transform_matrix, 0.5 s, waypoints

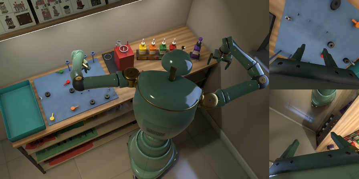R 396 -260 1186, 0 0 -100, 0 100 0, 110. L 153 662 954, 0 0 -100, -89 46 0, 60. Base. Camera -797 -26 2451, 53 15 -83, 33 -94 4
right matrix: -1.000 0.000 0.001 0.396 0.000 1.000 -0.002 -0.260 -0.001 -0.002 -1.000 1.186; gripper: 0.110
left matrix: -0.462 -0.887 -0.001 0.153 -0.887 0.462 -0.002 0.662 0.003 0.000 -1.000 0.954; gripper: 0.060
base: 0.000 0.000 0.000

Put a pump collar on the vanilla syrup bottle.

right matrix: -1.000 0.000 0.001 0.397 0.000 1.000 -0.002 -0.261 -0.001 -0.002 -1.000 1.186
left matrix: -0.399 -0.917 -0.001 0.062 -0.917 0.399 0.007 0.729 -0.006 0.004 -1.000 0.865
